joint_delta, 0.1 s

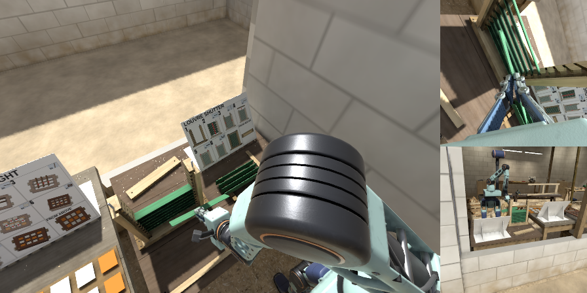R joints -41 45 -5 138 23 -46 111, 461 206 231, 69 12 -71, 72 -14 68, 4. Torso joints 455. Base. Camera 225 285 948, 50 -34 -79, -55 -83 1

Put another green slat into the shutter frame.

R385494488469671485416496 B500500500
